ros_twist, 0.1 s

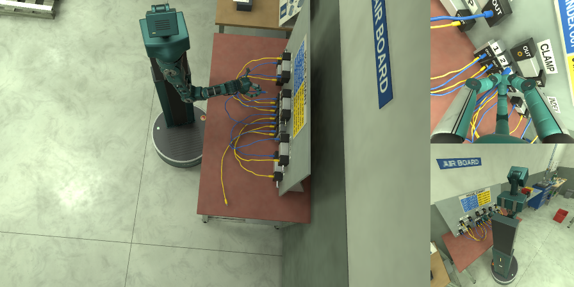R 163 478 280, 24 80 -55, 91 1 41, 1, tips 0 -9 154, 5 3 152, -10 6 153. Base. Camera 973 -48 2122, -29 10 -95, 25 97 3

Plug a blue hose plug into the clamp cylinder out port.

twist: {linear: {x: 0.043, y: 0.093, z: -0.005}, angular: {x: -0.15, y: 0.06, z: -0.02}}
gripper: {position: 0.000}
thumb: {thumb_x: 0.000, thumb_y: 0.000, thumb_z: 0.000}
index: {index_x: 0.000, index_y: 0.000, index_z: 0.000}
middle: {middle_x: 0.000, middle_y: 0.000, middle_z: 0.000}
cmd_vel: {linear: {x: 0.000, y: 0.000}, angular: {z: 0.00}}
